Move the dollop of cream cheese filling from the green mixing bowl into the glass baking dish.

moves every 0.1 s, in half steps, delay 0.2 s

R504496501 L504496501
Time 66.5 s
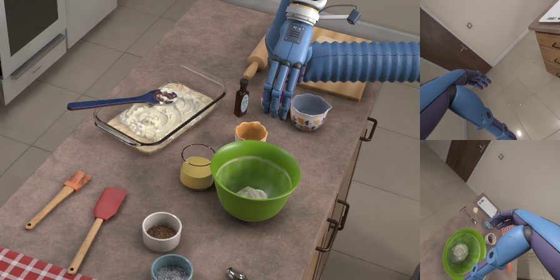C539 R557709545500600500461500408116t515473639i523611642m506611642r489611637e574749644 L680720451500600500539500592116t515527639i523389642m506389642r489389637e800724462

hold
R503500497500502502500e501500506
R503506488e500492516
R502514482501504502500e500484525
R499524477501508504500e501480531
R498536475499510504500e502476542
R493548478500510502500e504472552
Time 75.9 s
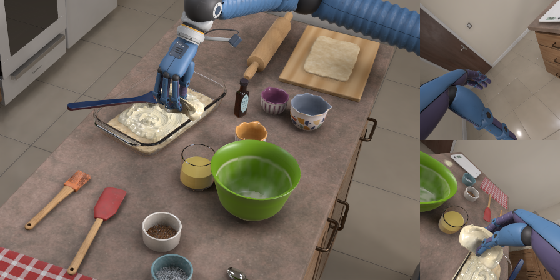C539 R497749590501600499444500417014t514520644i524549644m506549644r489554638e588726699 L680720451500600500539500592116t515527639i523389642m506389642r489389637e800725462

R447556555e497508497
R465562543e500510502
R481560528
R490554514
R499546504
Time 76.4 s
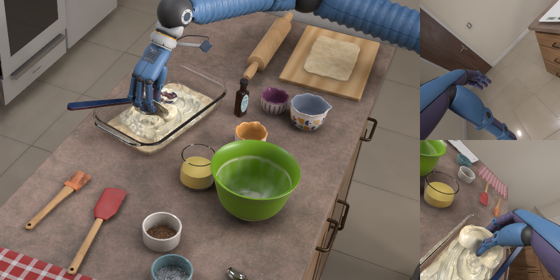C539 R484765603501600499444500417014t514520644i524549643m506549644r489554638e590727701 L680720451500600500539500592116t515527639i523389642m506389642r489389637e800724462

R500532498
R502516500
hold
hold
hold
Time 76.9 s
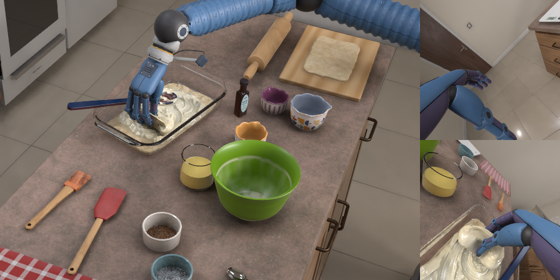C539 R483773604500600500444500417014t515520644i524549643m506548644r489554638e590727702 L680720451500600500539500592116t515527639i523389642m506389642r489389637e800724462

Rt500501500i499500499m500500499r500503500
Rt500489500i501518502m500517501r500518502
Rt500476498i501530501m500531500r500533501
Rt500473497i500533499m499534499r500527500
Rt501481497i498526497
Ri498515498m500515498r500510498
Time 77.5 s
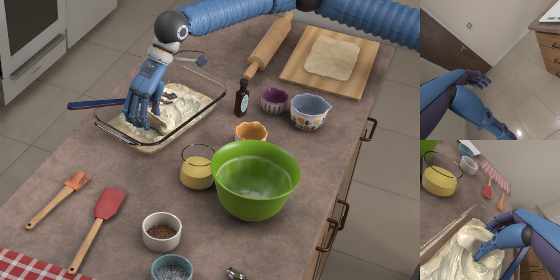C539 R483774604500600500444500417063t515499643i525577644m506577644r489583639e590727702 L680720451500600500539500592116t515527639i523389642m506389642r489389637e800724462

Rr500507499
hold
hold
hold
R504484501
R506464501
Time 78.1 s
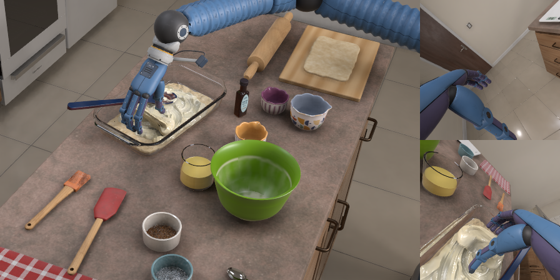C539 R483774604500600500444500417086t515490641i523592642m506592642r489593637e590727702 L680720451500600500539500592116t515527639i523389642m506389642r489389637e800724462

R504440501
R502420500
R502408500
R503404503
R503412505
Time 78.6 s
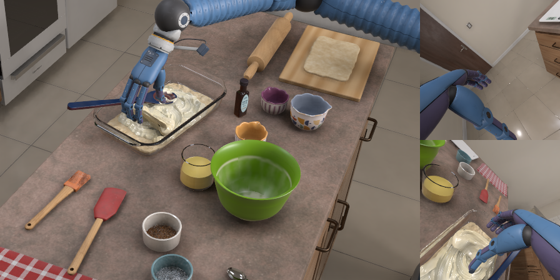C539 R483761603500600499444500417086t515490641i523592642m506592642r489593637e589727700 L680720451500600500539500592116t515527639i523389642m506389642r489389637e800724462

R503426505
R503448503
R503472503
hold
hold
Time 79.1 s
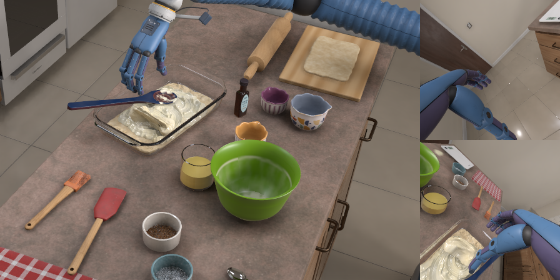C539 R483744604500600499444500417086t515490641i523592642m506592642r489593637e587727697 L680720451500600500539500592116t515527639i523389642m506389642r489389637e800724462

hold
hold
hold
hold
hold
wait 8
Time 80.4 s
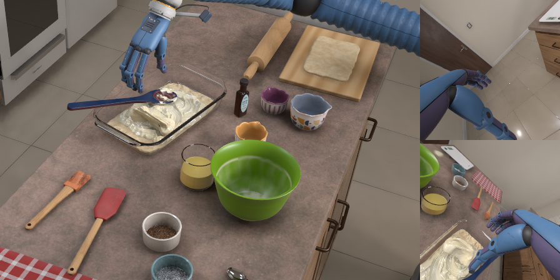C539 R483743604500600500444500417086t515490641i523592642m506592642r489593637e587727696 L680720451500600500539500592116t515527639i523389642m506389642r489389637e800724462

done
